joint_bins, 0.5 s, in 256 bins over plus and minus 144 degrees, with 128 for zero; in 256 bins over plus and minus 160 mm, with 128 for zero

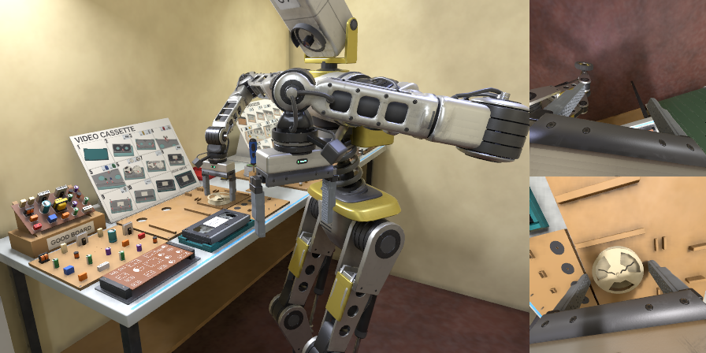R joints 58 92 -95 130 -115 62 10, 248 -359 834, 0 0 -100, 57 -82 0, 102. L joints 70 86 -57 119 95 -102 -58, 335 383 1043, 0 0 -100, 100 -1 0, 110. Torso joints 441. Base. Camera 607 911 1304, -37 -88 -30, -92 39 -2

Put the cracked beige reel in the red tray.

128 128 128 128 128 128 128 183 128 128 128 128 128 128 128 255 128 128 128 128
